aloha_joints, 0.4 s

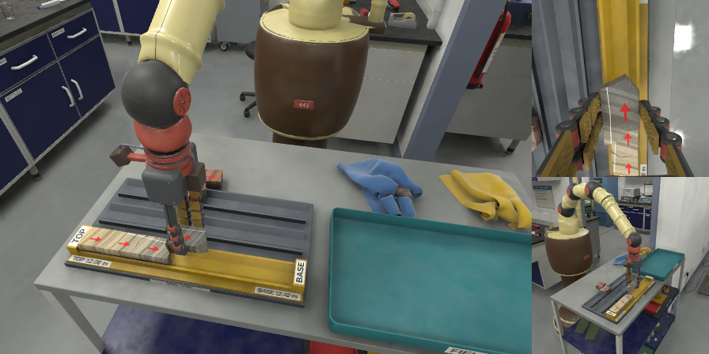R joints 14 51 23 55 0 50 -103, 760 -183 104, 0 0 -100, 100 -2 0, 47. Torso joints 305. Base. Camera 1110 5 583, -74 -9 -67, -15 99 3
[0.246, 0.890, 0.403, 0.968, -0.002, 0.875, -1.798, 0.35, 0.305, 0.000, 0.000, 0.000]

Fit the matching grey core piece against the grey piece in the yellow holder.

[0.247, 0.902, 0.400, 0.959, -0.002, 0.877, -1.797, 0.28, 0.305, 0.000, 0.000, 0.000]
